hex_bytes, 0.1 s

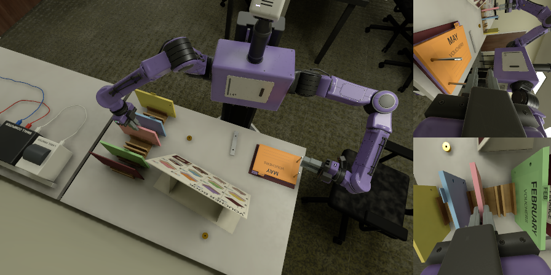R -316 893 491, 25 96 -9, -36 1 -93, 9. L 443 920 330, -84 19 50, -1 -94 34, 21. Base. Camera 1048, 1 90 44, 100 -1 0

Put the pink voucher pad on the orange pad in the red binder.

8B980875C826851825FDB8CB8548DF81D79E8AAAD9800800800
